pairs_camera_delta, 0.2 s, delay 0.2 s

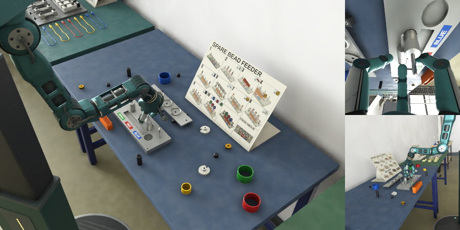R -115 -3 1482, -26 44 86, -96 0 -29, 26, tips 0 -31 152, 27 16 153, 1 -1 137. Base. Camera 1078, -1 -73 -69

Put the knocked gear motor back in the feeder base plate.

position x=+0 y=+6 z=+5 grip=+6 thumb thumb_x=+0 thumb_y=+0 thumb_z=+0 index index_x=+1 index_y=+0 index_z=+0 middle middle_x=+8 middle_y=-5 middle_z=-5 | base forward=+0 left=+0 turn_left=+0.0
